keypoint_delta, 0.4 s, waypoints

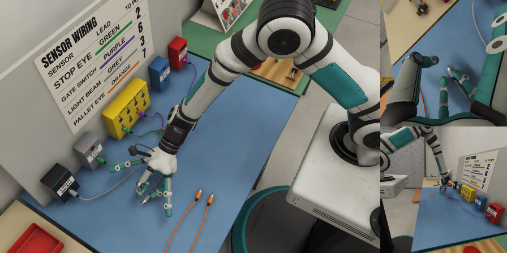R -141 904 394, -46 65 -61, 38 76 53, 42, tips 0 -29 147, 113 -36 129, 17 23 146, -17 23 147, -106 -34 135. Base. Camera 958, -1 82 58, 100 1 0

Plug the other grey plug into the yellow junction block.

R502519498492496503499503505i500500500m500500500r500501500l497499497 B500500500
